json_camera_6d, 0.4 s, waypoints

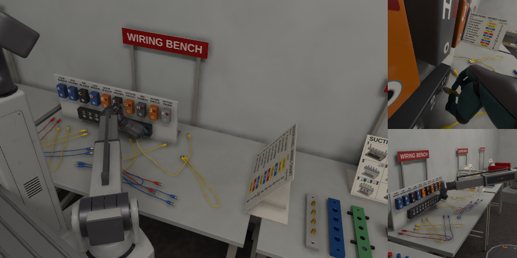R -296 29 1623, 7 48 88, 95 22 -20, 0, tips 16 36 104, 19 58 104, 7 32 69, -8 29 64, -17 31 57. Base. Camera 1047, 6 -81 -58
{"arm": {"position": [-0.296, 0.029, 1.623], "rotation": [0.288, -0.851, 0.440, 0.955, 0.221, -0.198], "gripper": 0.000, "thumb": [0.016, 0.036, 0.104], "index": [0.019, 0.058, 0.104], "middle": [0.007, 0.032, 0.069], "ring": [-0.008, 0.029, 0.064], "little": [-0.017, 0.031, 0.057]}, "base": [0.000, 0.000, 0.000]}

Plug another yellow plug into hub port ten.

{"arm": {"position": [-0.295, 0.029, 1.625], "rotation": [0.287, -0.851, 0.440, 0.955, 0.220, -0.198], "gripper": 0.000, "thumb": [0.016, 0.043, 0.100], "index": [0.020, 0.049, 0.099], "middle": [0.007, 0.032, 0.070], "ring": [-0.008, 0.029, 0.063], "little": [-0.016, 0.031, 0.057]}, "base": [0.000, 0.000, 0.000]}
